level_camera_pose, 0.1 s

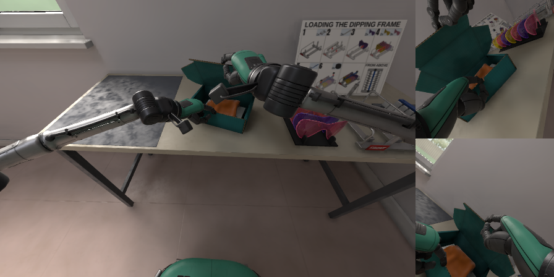R 66 202 399, -12 77 63, -16 -64 75, 0, tips 33 78 94, 29 110 121, 5 40 64, -10 37 59, -22 37 54. L -28 358 394, 21 95 23, -63 31 -71, 0, tips 32 -78 95, 29 -111 121, 5 -40 64, -10 -37 58, -22 -37 55. Base. Head 3 34. Camera 391, -1 74 67, 100 1 0
R516551350488577563484436575000t500500500i500500500m500500500r500500500l500500500 L493590348521595523437531429000t500500500i500500500m500500500r500500500l500500500 B500500500 E500500

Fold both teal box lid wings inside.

R516551350488578562484437576000t500501500i500496501r500500501l501500500 Li500501500l500500499 E501500
